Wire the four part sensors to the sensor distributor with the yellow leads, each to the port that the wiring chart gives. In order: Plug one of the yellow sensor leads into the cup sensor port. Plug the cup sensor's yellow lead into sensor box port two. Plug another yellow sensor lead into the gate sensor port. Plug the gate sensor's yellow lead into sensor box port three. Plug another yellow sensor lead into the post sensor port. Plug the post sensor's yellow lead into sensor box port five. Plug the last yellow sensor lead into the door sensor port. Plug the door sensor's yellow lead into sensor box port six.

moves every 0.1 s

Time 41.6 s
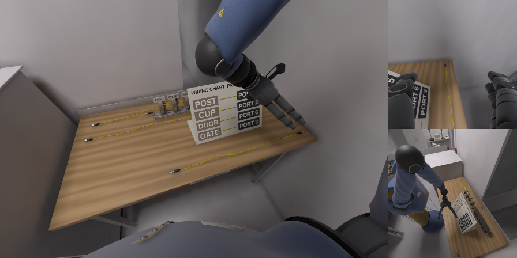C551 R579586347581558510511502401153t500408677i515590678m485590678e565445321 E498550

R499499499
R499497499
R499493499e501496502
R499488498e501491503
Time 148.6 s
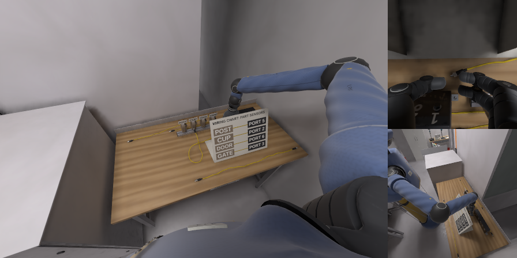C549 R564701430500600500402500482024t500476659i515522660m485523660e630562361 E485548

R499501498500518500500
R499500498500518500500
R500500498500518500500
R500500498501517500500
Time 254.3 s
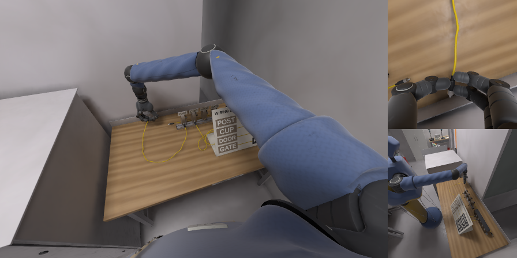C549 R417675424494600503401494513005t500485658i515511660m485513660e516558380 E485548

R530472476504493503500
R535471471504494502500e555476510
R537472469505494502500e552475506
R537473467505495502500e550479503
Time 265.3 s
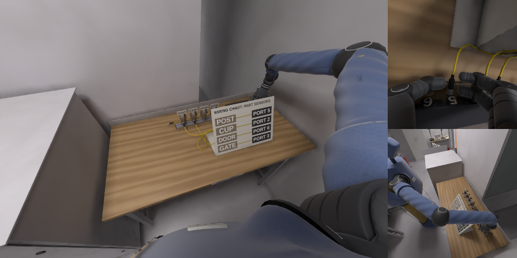C549 R612675454477597487410474465023t500477658i515522660m485522660e631550360 E485548

R504466495495507496500
R503463493493511494500
R493461493496510493500
R483462491501506493500
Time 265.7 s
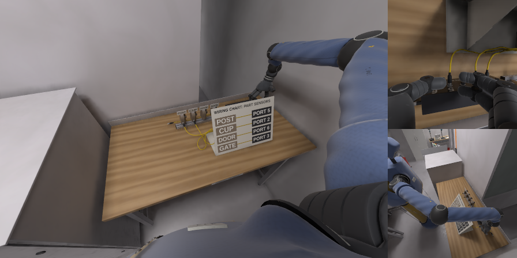C549 R612660452483597484404479479024t500476658i515522660m485522660e632542359 E485548

R473464489508499494500
R465466489515494496500e533491473
R458467490519489496500
R454469491522486496500
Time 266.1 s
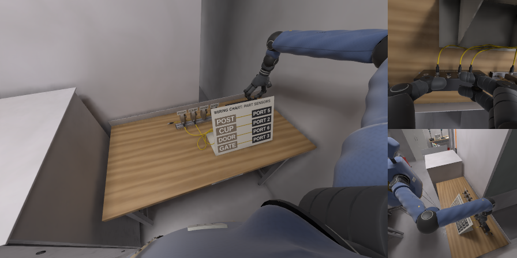C549 R599645449492600503405493469024t500476658i515522660m485522660e645535347 E485548

R449471492523485495500
R448473491523485495500
R447476491521484494500e509497490
R448479491519485494500e501496498
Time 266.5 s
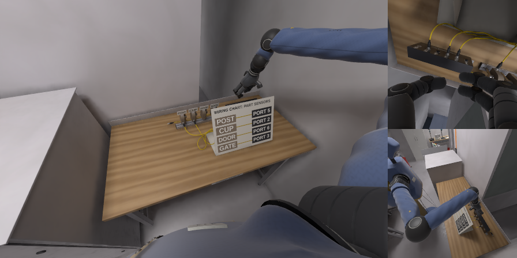C549 R577634447497594535415516450024t500476658i515522660m485522660e653533340 E485548

R447483491516486494500e494495505
R446485490514487494500e488495511
R445489490512487494500e482494516
R445493491509488495500e480495518
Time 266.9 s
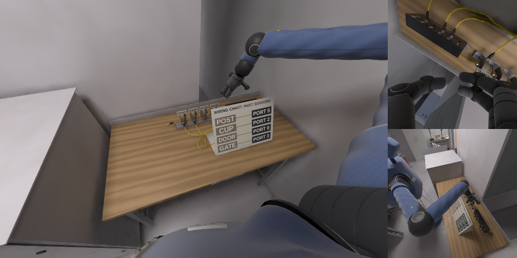C549 R554628444497584553429536439024t500476658i515522660m485522660e647529345 E485548

R445494491506489496500e475495521
R445495491504490497500e471494523
R445494491503490497500e468493523
R445492491501490497500e467491522
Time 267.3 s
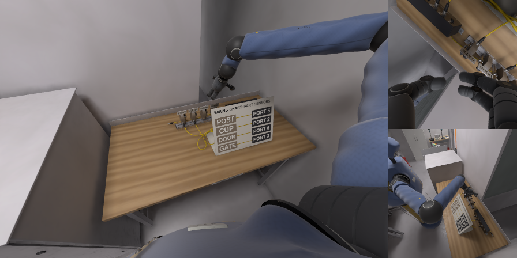C549 R530626441493581559442545432024t500476658i515522660m485522660e633525355 E485548

R445491490500491497500e464491522
R446490490499491497500e462490521
R446491490497491498500e462490519
R446490491496491498500e460491518
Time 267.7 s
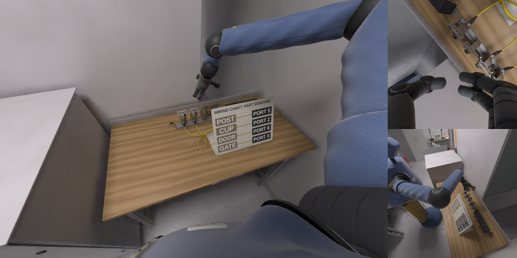C549 R506623437489582556453546424024t500476658i515522660m485522660e616519365 E485548

R446495491493491496500e457491518
R446503490490490495500e451495519
R447510491488490494500e448499519
R449517492486489493500e443504519
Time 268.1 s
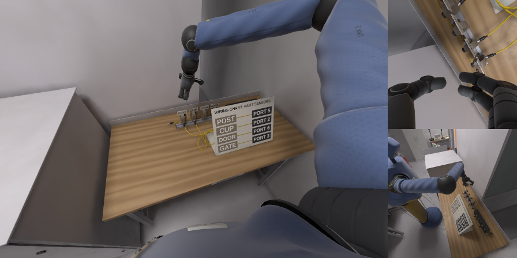C549 R483624433488590542469537413024t500476658i515522660m485522660e594516373 E485548

R451522494483488493500
R454527494481488492500
R458532494482488493500
R460537495483488494500
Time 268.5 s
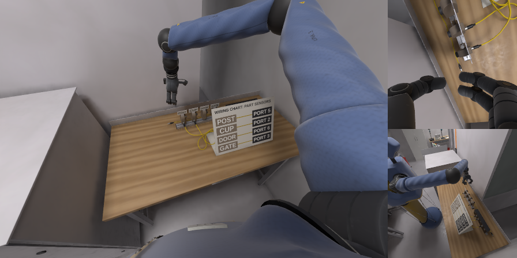C549 R463637430493599515489514402024t500476658i515522660m485522660e566521381 E485548

R466541496485488495500e436528509
R472545497488488496500e442528505
R481546498493488497500e456530503
R490546500499489498500
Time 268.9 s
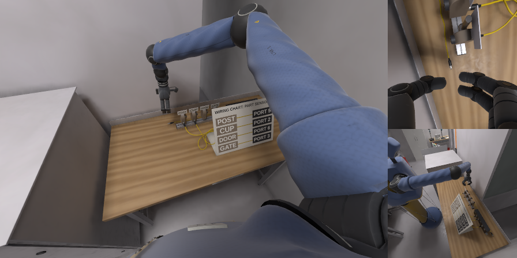C549 R451657428499600495508495400024t500476658i515522660m485522660e543533383 E485548

R498540501503492500500
R504533501505494501500
R505520500
R502506499503499500500
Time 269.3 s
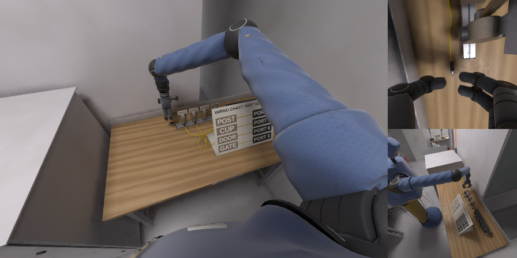C549 R452672429500600498517498402024t500476658i515522660m485522660e541541384 E485548

R499499499
hold
hold
hold
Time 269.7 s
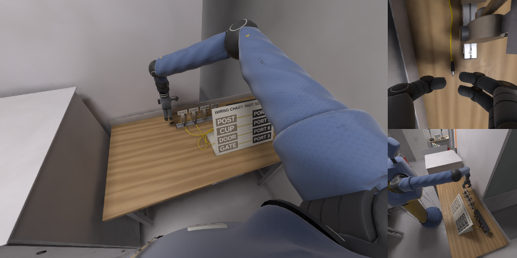C549 R452672430500600500517500402024t500476658i515522660m485522660e541541384 E485548

hold
R500499499
hold
hold
R500500499
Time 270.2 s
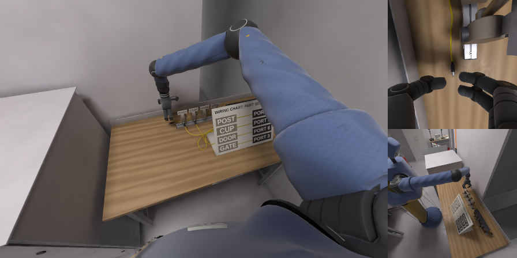C549 R452672430500600500517500402024t500476658i515522660m485522660e541541384 E485548

R503508499500501500500
R505518499500502500500
R506524500500502500500e499517502
R506525500500502500500e496516501
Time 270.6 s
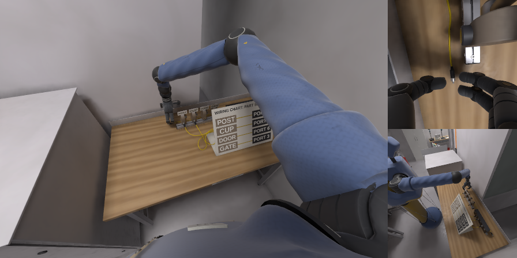C549 R454682430500600499515499401024t500476658i515522660m485522660e541548384 E485548

R503522499e497517501
R502519498e498518501
R500511499e497512501
R500509499e496511501
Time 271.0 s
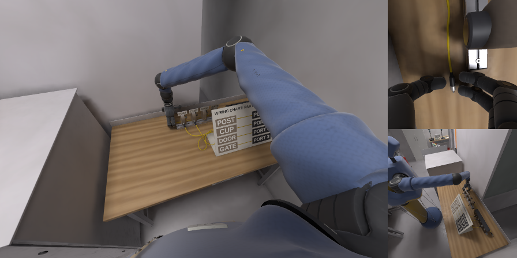C549 R455690430500600499514499401024t500476658i515522660m485522660e541552385 E485548

R499507499e495509500
R499505499
R499504498
R499503498
